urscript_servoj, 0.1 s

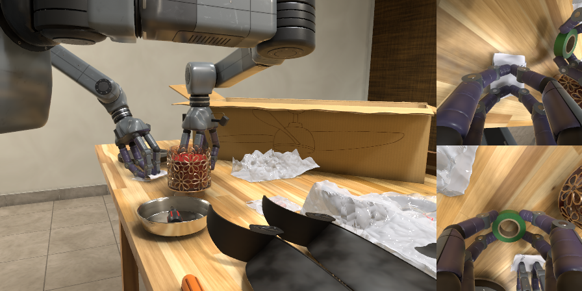R joints 86 57 -99 99 -94 79 48, 565 -208 41, -1 -1 -100, -100 9 1, 35, tips 23 -27 175, 22 27 175, -22 31 175, -22 -32 175. L joints 109 32 -130 115 116 -28 140, 525 -54 18, -6 -53 -85, -15 -83 53, 0, tips 22 8 177, 22 -5 176, -22 -5 176, -22 8 178. Torso joints 541. Camera -379 -660 296, 91 38 -18, 39 -92 0
servoj([1.5058, 1.0018, -1.7249, 1.7348, -1.6412, 1.3796, 0.8292]) # right
rq_move(196) # right
set_thumb([0.023, -0.027, 0.175]) # right
set_index([0.022, 0.027, 0.175]) # right
set_middle([-0.022, 0.031, 0.175]) # right
set_ring([-0.022, -0.032, 0.175]) # right
servoj([1.9014, 0.5543, -2.2610, 2.0137, 2.0184, -0.4940, 2.4521]) # left
rq_move(255) # left
set_thumb([0.022, 0.008, 0.177]) # left
set_index([0.022, -0.005, 0.176]) # left
set_middle([-0.022, -0.005, 0.176]) # left
set_ring([-0.022, 0.008, 0.178]) # left
set_torso([0.541])

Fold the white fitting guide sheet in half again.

servoj([1.5058, 1.0007, -1.7249, 1.7332, -1.6407, 1.3803, 0.8285]) # right
rq_move(222) # right
set_thumb([0.022, -0.014, 0.171]) # right
set_index([0.022, 0.007, 0.169]) # right
set_middle([-0.022, 0.009, 0.169]) # right
set_ring([-0.022, -0.010, 0.169]) # right
servoj([1.8971, 0.5539, -2.2628, 2.0112, 2.0175, -0.4923, 2.4503]) # left
set_thumb([0.022, -0.011, 0.168]) # left
set_index([0.022, 0.018, 0.164]) # left
set_middle([-0.022, 0.017, 0.164]) # left
set_ring([-0.022, -0.020, 0.163]) # left
